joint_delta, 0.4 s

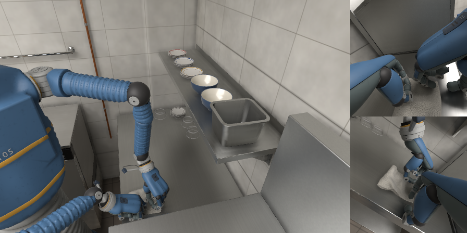R joints 51 -1 77 79 16 49 -118, 473 280 856, 2 3 -100, 69 73 4, 13, tips 30 48 176, 31 103 178, 11 70 119, -19 64 106. L joints 93 21 -7 102 -41 51 12, 539 384 859, 1 -18 -98, -99 16 -4, 0, tips 30 -64 174, 34 -84 179, 11 -72 101, -18 -69 90. Torso joints 560. Camera 1019 -175 2003, -42 70 -58, 86 52 0

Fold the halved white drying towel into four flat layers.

R500499499497502500499501t500499500i499502502m500500499r500500500 L500500503479491481516500t503486494i504516491m500500500r500500500
